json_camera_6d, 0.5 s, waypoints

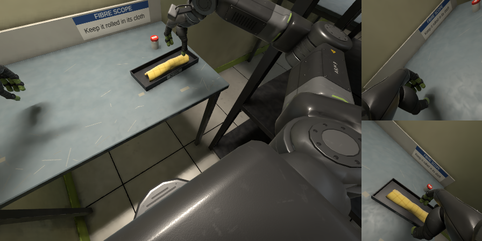R -16 -285 568, -4 50 86, -65 -67 36, 64, tips 15 7 124, 23 86 125, 6 86 125, -10 40 66, -22 39 59. L -536 -93 479, -4 50 86, 26 84 -48, 26, tips 15 -26 124, 21 -67 125, 4 -67 125, -12 -67 122, -27 -69 109. Base. Camera 1323, 4 -50 -86
{"right": {"position": [-0.016, -0.285, 0.568], "rotation": [-0.758, 0.548, -0.353, -0.651, -0.669, 0.359], "gripper": 0.064, "thumb": [0.015, 0.007, 0.124], "index": [0.023, 0.086, 0.125], "middle": [0.006, 0.086, 0.125], "ring": [-0.010, 0.040, 0.066], "little": [-0.022, 0.039, 0.059]}, "left": {"position": [-0.536, -0.093, 0.479], "rotation": [0.964, -0.206, 0.169, 0.263, 0.839, -0.475], "gripper": 0.026, "thumb": [0.015, -0.026, 0.124], "index": [0.021, -0.067, 0.125], "middle": [0.004, -0.067, 0.125], "ring": [-0.012, -0.067, 0.122], "little": [-0.027, -0.069, 0.109]}, "base": [0.000, 0.000, 0.000]}

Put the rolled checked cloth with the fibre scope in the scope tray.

{"done": true}
